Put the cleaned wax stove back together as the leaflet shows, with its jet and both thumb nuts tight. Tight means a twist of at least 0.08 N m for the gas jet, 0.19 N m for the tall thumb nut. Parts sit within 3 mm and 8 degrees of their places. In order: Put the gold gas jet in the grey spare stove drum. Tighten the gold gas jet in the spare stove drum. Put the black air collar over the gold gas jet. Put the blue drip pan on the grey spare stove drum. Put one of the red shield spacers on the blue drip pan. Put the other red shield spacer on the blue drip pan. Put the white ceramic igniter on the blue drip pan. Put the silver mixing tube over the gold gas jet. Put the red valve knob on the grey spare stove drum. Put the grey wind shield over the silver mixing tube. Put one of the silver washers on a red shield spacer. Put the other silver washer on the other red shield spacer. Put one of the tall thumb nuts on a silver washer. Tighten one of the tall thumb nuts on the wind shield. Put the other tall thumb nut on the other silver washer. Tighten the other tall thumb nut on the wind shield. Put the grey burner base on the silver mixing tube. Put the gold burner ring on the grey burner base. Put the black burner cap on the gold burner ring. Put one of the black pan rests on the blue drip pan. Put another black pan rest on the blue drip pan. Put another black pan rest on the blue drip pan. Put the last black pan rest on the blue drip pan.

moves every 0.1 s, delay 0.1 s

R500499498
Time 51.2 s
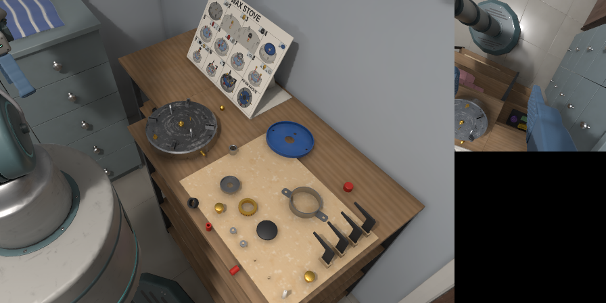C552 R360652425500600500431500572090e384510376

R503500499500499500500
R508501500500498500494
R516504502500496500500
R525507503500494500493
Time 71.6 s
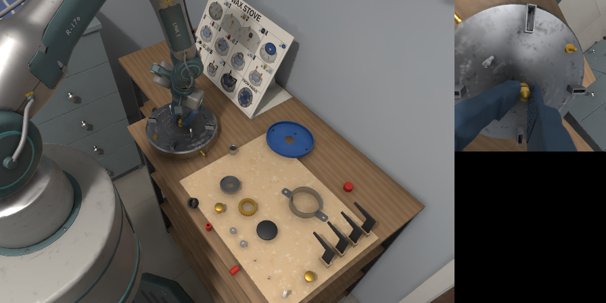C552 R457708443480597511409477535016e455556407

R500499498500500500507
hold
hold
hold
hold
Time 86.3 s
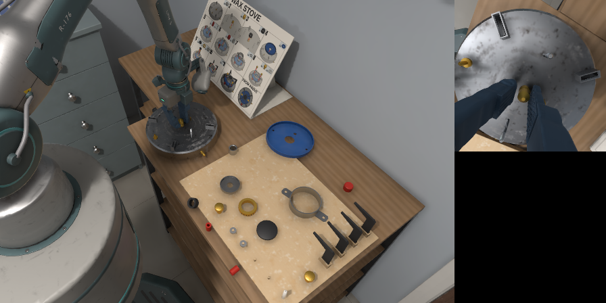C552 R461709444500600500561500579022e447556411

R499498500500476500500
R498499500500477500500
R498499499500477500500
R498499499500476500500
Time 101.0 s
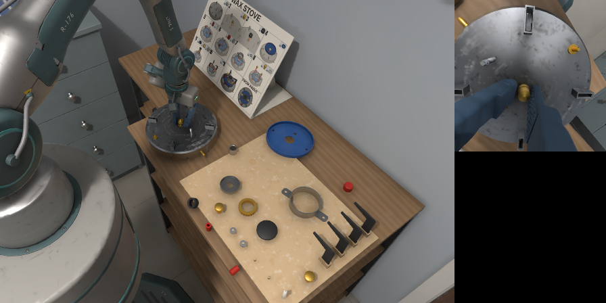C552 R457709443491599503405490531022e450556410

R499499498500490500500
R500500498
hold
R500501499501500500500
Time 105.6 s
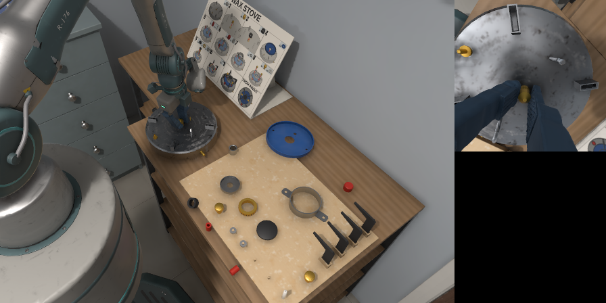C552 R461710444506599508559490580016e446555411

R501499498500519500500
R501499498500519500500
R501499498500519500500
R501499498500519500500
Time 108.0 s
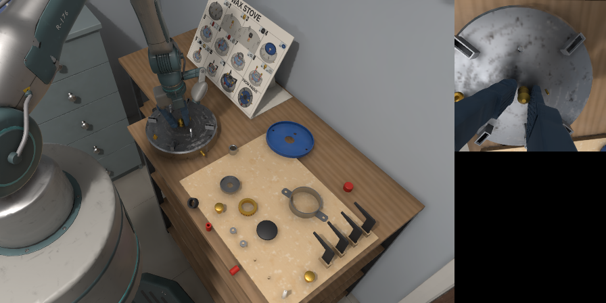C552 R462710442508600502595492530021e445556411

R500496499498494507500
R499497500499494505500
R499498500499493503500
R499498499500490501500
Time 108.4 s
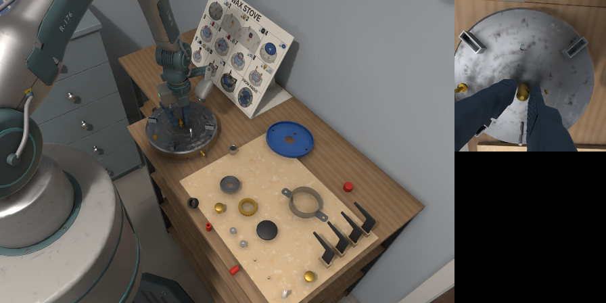C552 R462709443500600500592500539021e448556410

R499499500500485500500
R499498500500480500500
R499499500500477500500
R499499500500476500500
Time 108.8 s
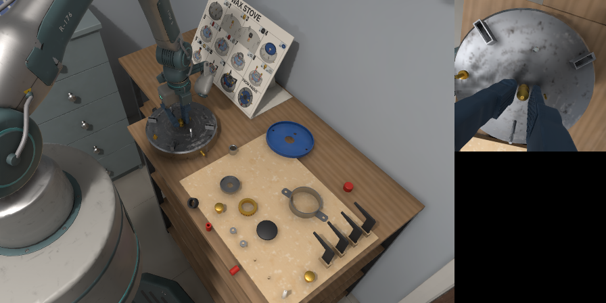C552 R462709443500600500577500563021e448556410

R498499500500475500500
R498498500501475500500
R498499500501475500500
R498499500500476500500
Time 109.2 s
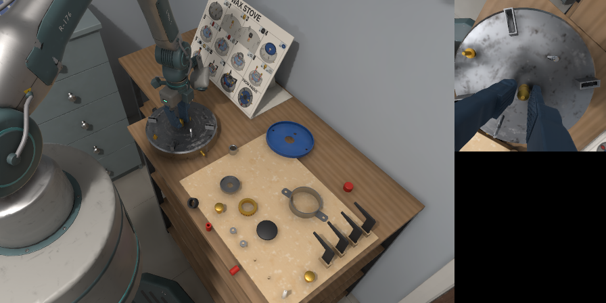C552 R461709444500600500549500587021e447556411

R498499500500476500500
R498498500500475500500
R498498499500475500500
R498498499500476500500
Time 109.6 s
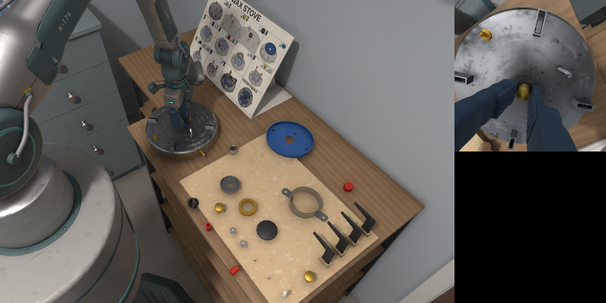C552 R460709444500600500513500599021e447556411

R497499498501476500500
R497499499501475500500
R498499499500475500500
R498498498500476500500
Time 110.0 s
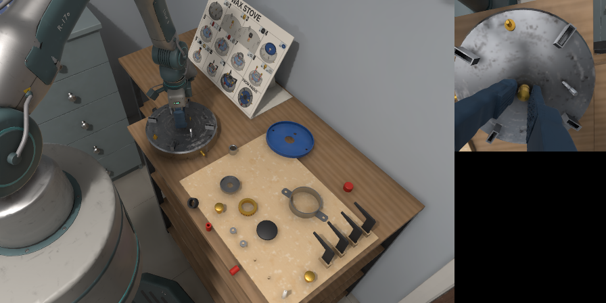C552 R459709444500600500476500597021e446556411

R497499497500476500500
R498499498500475500500
R498499498500475500500
R498498497500476500500
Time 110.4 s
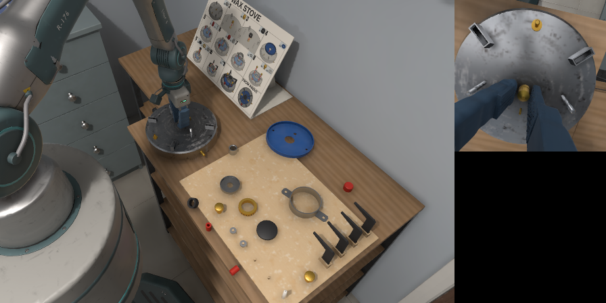C552 R458709444500600500442500582021e445556411

R498498497500476500500
R499498497500475500500
R499499497500475500500
R499499497500476501500
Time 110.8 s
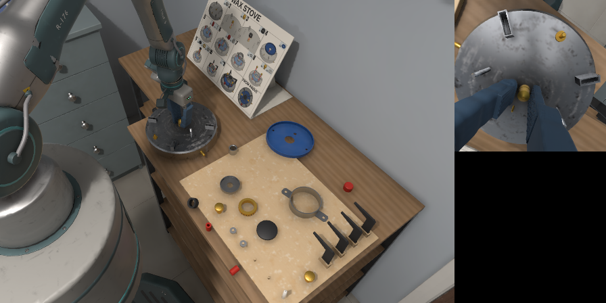C552 R457709443500600500416500555021e445555411

R498499497500476501500
R499498497500476500500
R499498496500475500500
R500499496500476500500
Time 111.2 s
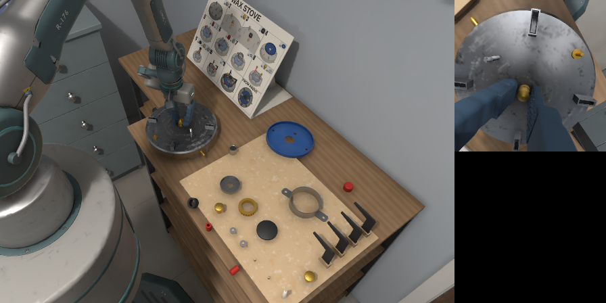C552 R457709442500600500402500521021e445555411

R500499497501485500500
hold
hold
R500499499500500500500
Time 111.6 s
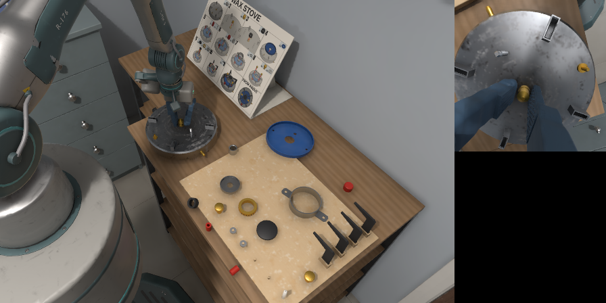C552 R457709442500600500400500507021e445555411

R500499499500499500500
R500499498500491500500
R500498497500481500500
R500498497500476500500
R501498497500475500500
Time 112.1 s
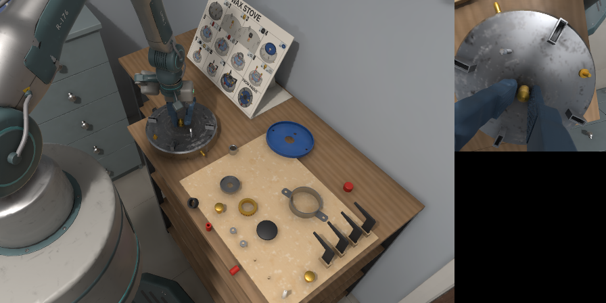C552 R457709441500600500401500488021e445555411

R501499497500475500500
R501499497500476500500
R500499497500476500500
R501498497500475500500
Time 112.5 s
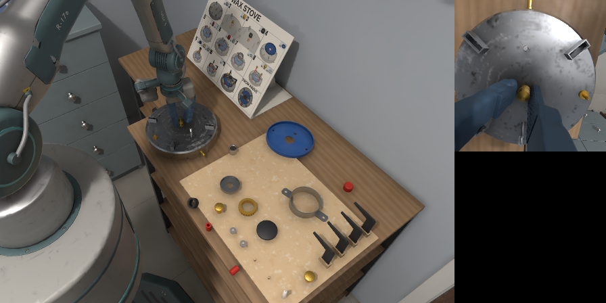C552 R457709441500600500412500453021e446555411

R501498497500475500500
R501498497500476500500
R502499497500476500500
R502499497500476500500
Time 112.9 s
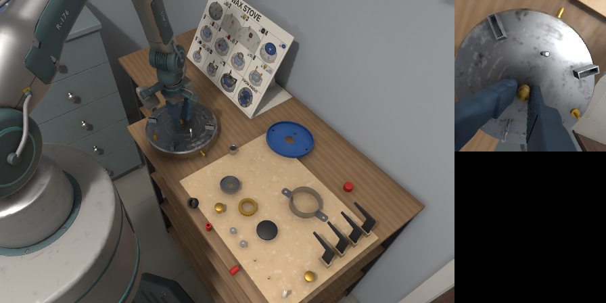C552 R458709440500600500435500424021e446555410

R502498497500475500500
R502498497501475500500
R502498498501476500500
R502499498500476500500
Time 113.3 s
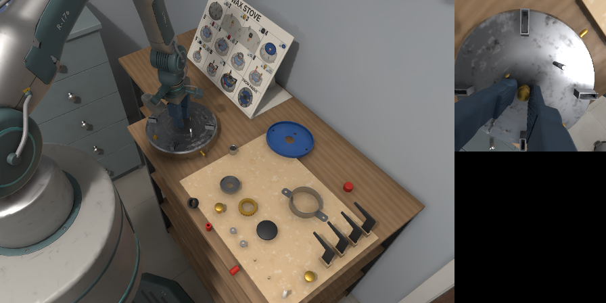C552 R459709439500600500467500405021e447554410

R502499498500475500500
R502499498500475500500
R502499499500476500500
R502499499500476500500
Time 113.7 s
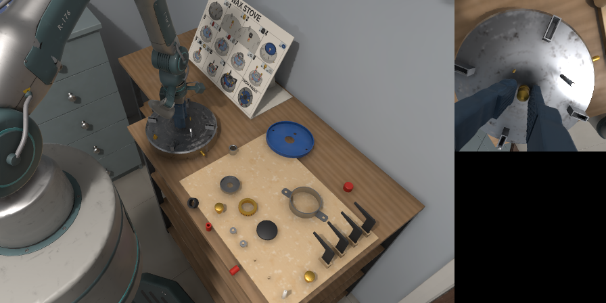C552 R460709439500600500504500400021e448555410

R502499499500475500500
R502498499500475500500
R502498500500476500500
R502499500500476499500
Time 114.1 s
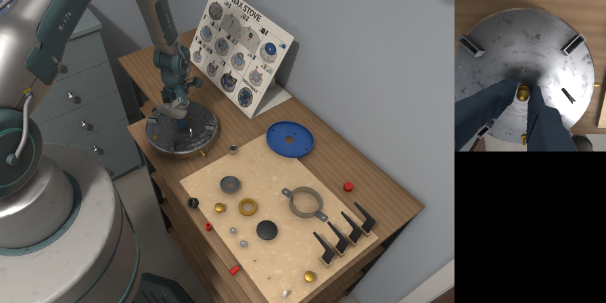C552 R461709439499600500540500409021e448555410

R502499500501476499500
R501499500501477500500
R501498500500482500500
R501499500500487500500
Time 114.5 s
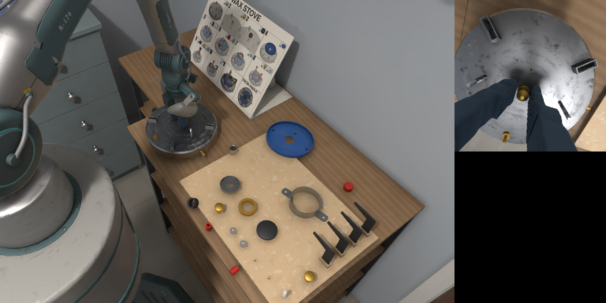C552 R461709440500600500569500428021e448555410

R500500500500493500500
R499501499
hold
hold
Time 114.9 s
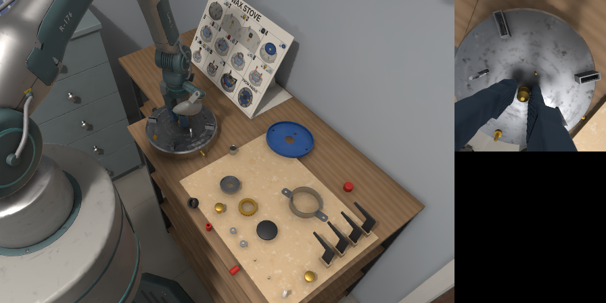C552 R461710440500600500575500434021e448556410

R500499498
R500499499500500500496
hold
R499499499
hold
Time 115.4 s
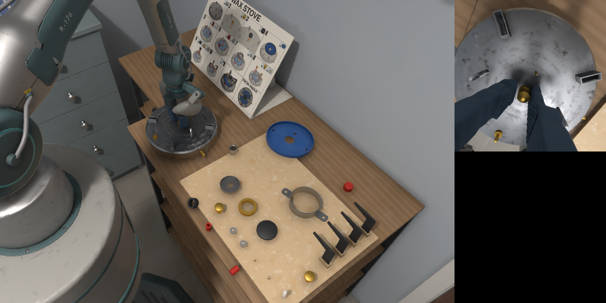C552 R461710440500600500575500434018e448556410

R500499499500500500495
hold
hold
R499499499501500500506
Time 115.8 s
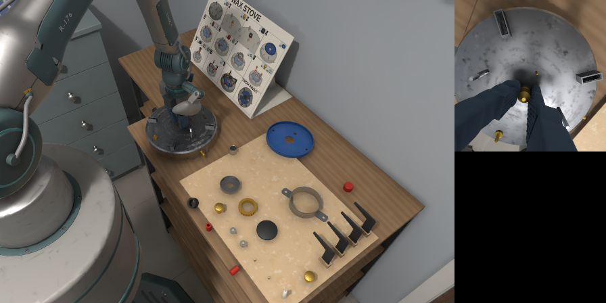C552 R461710440500600499575499434017e448556410

hold
hold
hold
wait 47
R499498499501505501500
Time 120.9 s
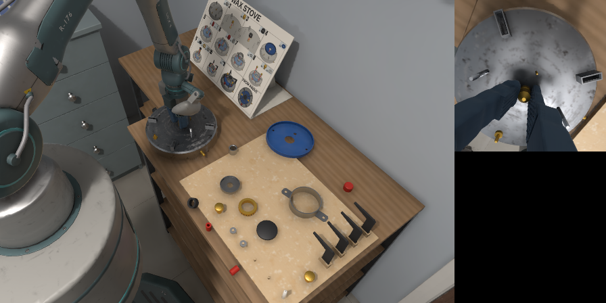C552 R461710440501600500575499434017e448556410

R499498499501512501500
R499498498500518501500
R498498497500523501500
R497498497500527500500
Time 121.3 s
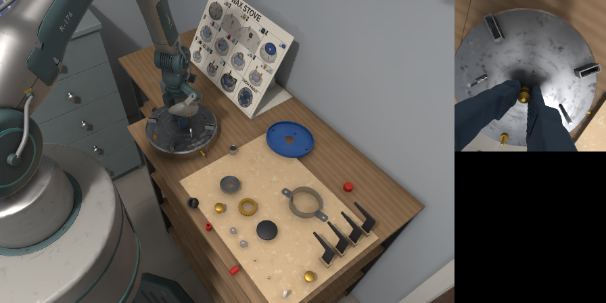C552 R461710440500600500561500421017e448556410

R497498497500528500500
R497498497501528501500
R497498498501529501500
R497498498501529501500
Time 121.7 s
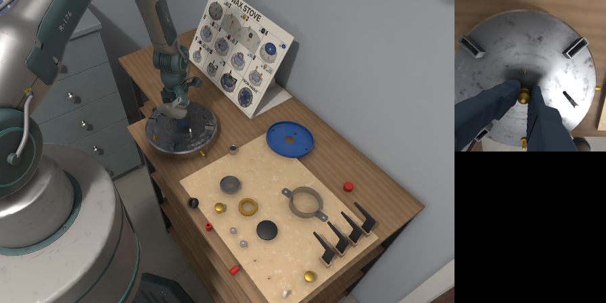C552 R460710440500600500524500403017e448555410

R497498499501528500500
R497498499500528500500
R497498500500529501500
R497498501501529501500
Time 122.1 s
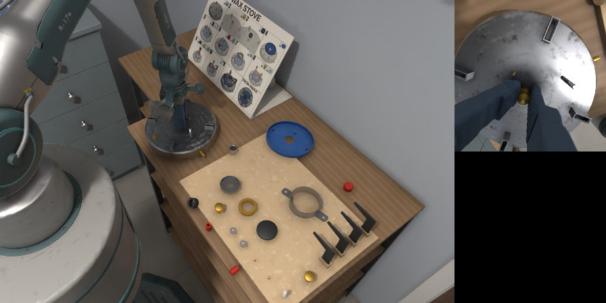C552 R459710439500600499482499402017e447556411

R498498501501529500500
R498498501501528500500
R498498502501528500500
R499498503501529499500
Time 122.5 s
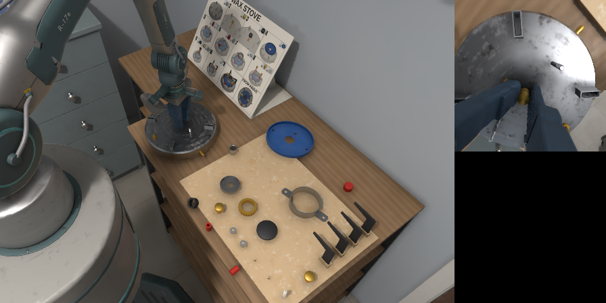C552 R458710439499600499443499418016e447556411

R499498503501529499500
R499498504502528500500
R500498504502528500500
R501497504501529499500
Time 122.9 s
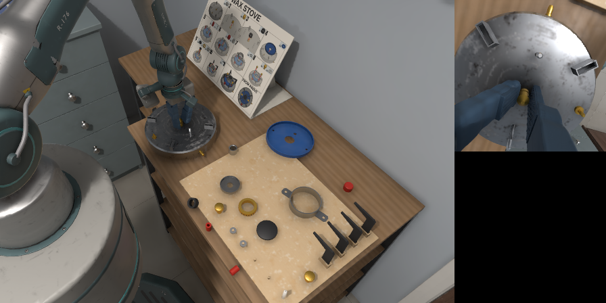C552 R457710440499600499414499449017e446556411

R501497504501529499500
R501497503501528499500
R501497502501528499500
R501497503501529499500
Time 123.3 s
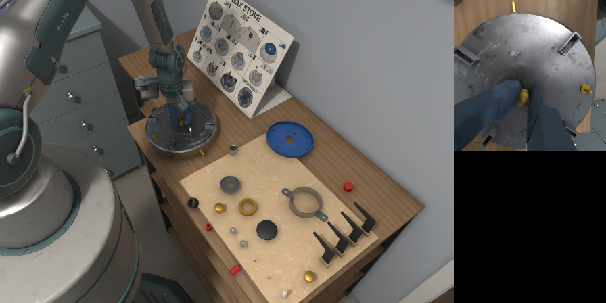C552 R457710441499600499401499489017e446556411

R501497502501529500500
R501497502501529500500
R502497502501528499500
R502497502500528499500
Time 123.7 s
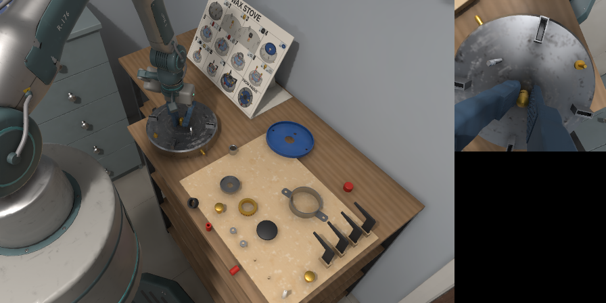C552 R457710442499600500405499531016e446556411

R502498501500529499500
R503498501500529499500
R504498500500528499500
R504497500500528499500
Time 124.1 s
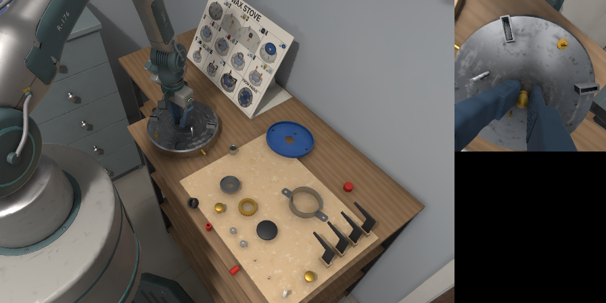C552 R457710443499600500426499568016e446557411

R503497499500528499500
R503497499500529499500
R502498499500529499500
R502497499500528499500
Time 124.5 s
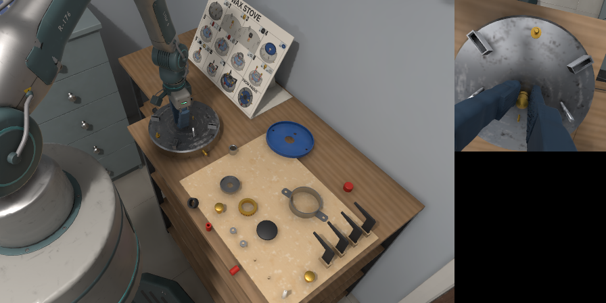C552 R459710444499600500461499592016e446557411

R503497498499528499500
R503497498499528500500
R502497498499528500500
R502497497499528500500
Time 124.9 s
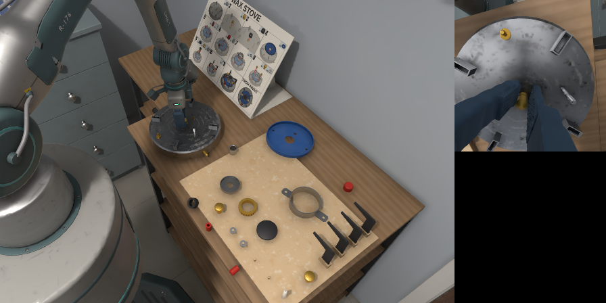C552 R459710444499600501502499600016e447557411

R502498496499528500500
R502498496499529499500
R502498496499529499500
R501498496499528500500
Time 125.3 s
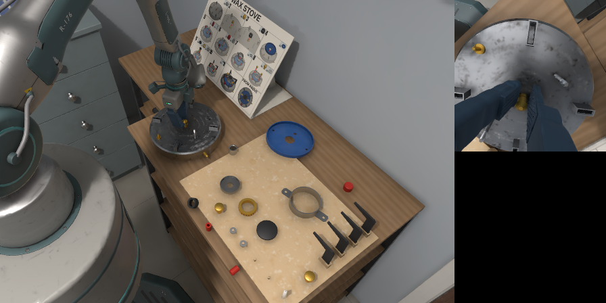C552 R460710444500600501543499590016e447557411

R501498495499528501500
R501497494499528501500
R501497494499528500500
R501498495499528500500
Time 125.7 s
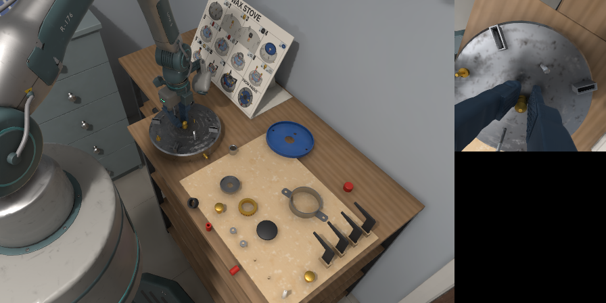C552 R461710444500600500576500565015e448557411

R500498495500528500500
R500498494500529500500
R499499493499528501500
R498499493499527501500
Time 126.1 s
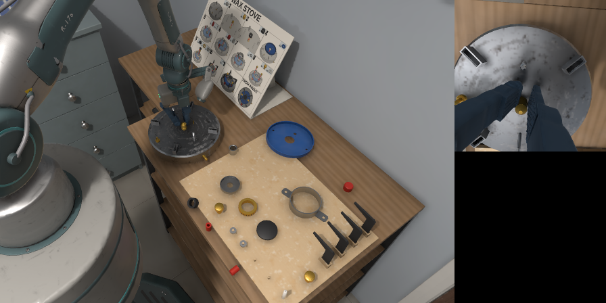C552 R462710443501600501596499527013e448556410

R498499493499526501500
R497500494499521501500
R497500495499514500500
R497500495499507500500
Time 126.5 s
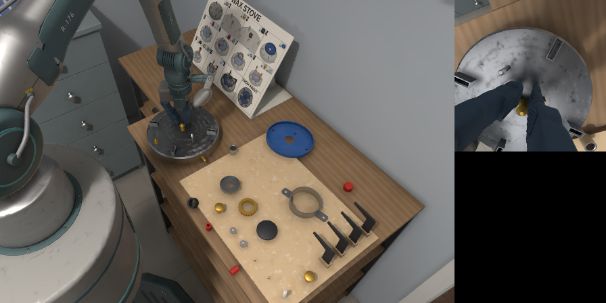C552 R462710442500600501600500493013e448556410

hold
hold
R498499497499500501510
hold
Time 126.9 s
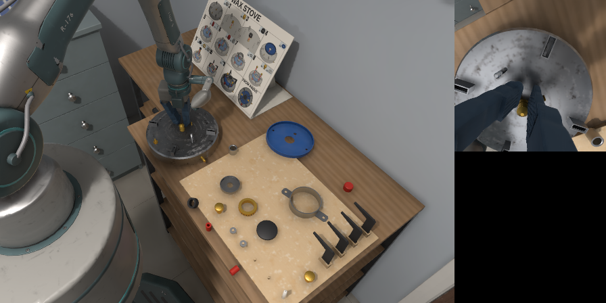C552 R462710442501600501599500489013e448556410

R500496498
R501493499
R501489500
R500488500500499500500
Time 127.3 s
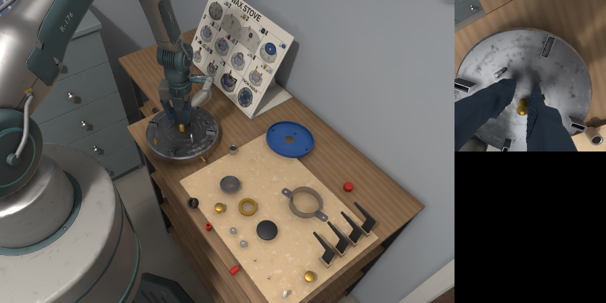C552 R462708442500600500599500489023e448555410

R500489499500496500500
R499491498501492499500
R500495497501487498500
R500497496501483498500
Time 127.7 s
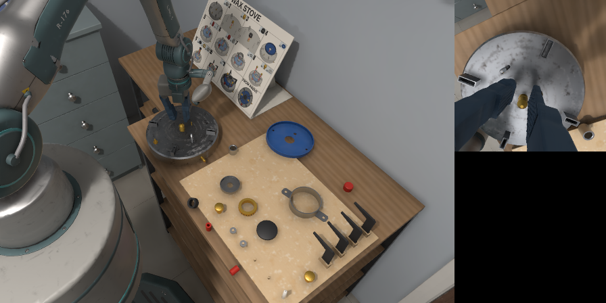C552 R462705442501600501600499497023e448551408

R500499496501482498500
R500499496501482498500
R500499496500482498500
R500499496500482498500
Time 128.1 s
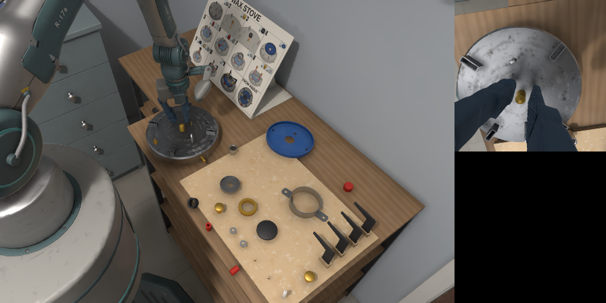C552 R463705441503600502597496524023e447551408

R500499496501482498500
R500499496501482498500
R500499496501482498500
R500499497501482498500
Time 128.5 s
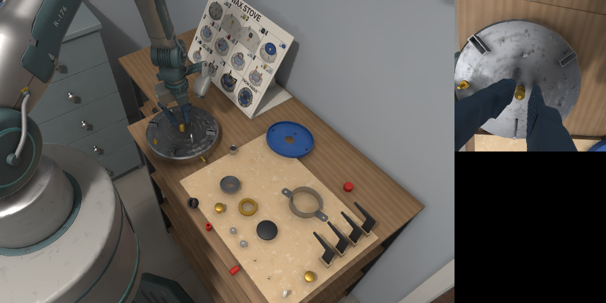C552 R463705440506600504587493550023e447550408

R500499497501482498500
R500500496501483499500
R500502496501487499500
R500503497501490499500
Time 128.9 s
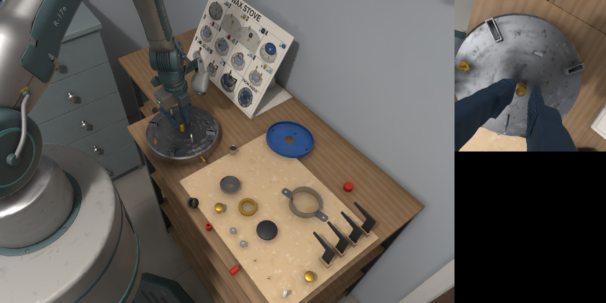C552 R463705439506600507571491570023e447550408

R499505498
R500507498
R500507498500500500500
R499506498
